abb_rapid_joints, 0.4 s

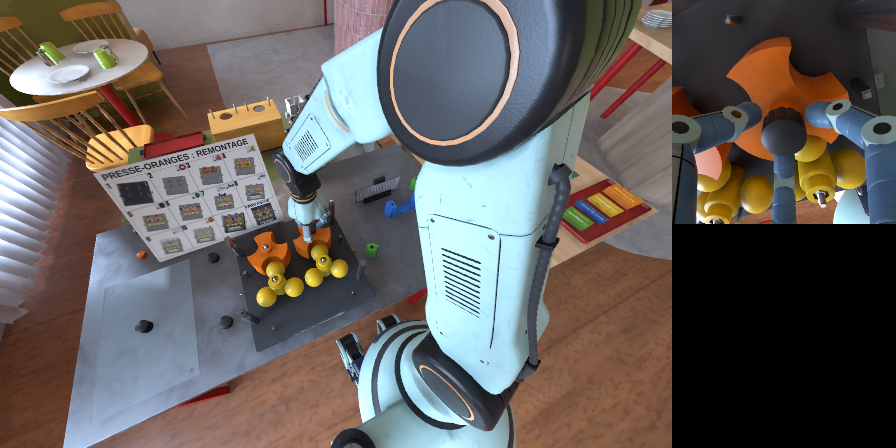R joints -17 14 118 -4 39 163, 378 122 932, 0 0 -100, -80 -61 0, 38, tips 0 -28 146, 23 14 146, -23 14 146. Torso joints 255. Base. Camera 38 183 1489, 49 -21 -85, -38 -92 0
MoveAbsJ [-17.4,14.5,118.2,-4.3,39.0,163.2], vmax, fine, tool0;
g_MoveTo 38.3;
Set_thumb [0.0,-27.8,146.2];
Set_index [23.4,13.5,146.2];
Set_middle [-22.9,13.6,145.8];
Set_torso [255.0];
Set_base [0.0,0.0,0.0];

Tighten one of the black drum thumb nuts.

MoveAbsJ [-17.4,14.5,118.1,-4.3,39.1,162.7], vmax, fine, tool0;
g_MoveTo 45.5;
Set_thumb [0.0,-30.2,146.2];
Set_index [26.3,15.4,146.2];
Set_middle [-26.7,15.5,146.3];
Set_base [0.0,-0.1,0.0];
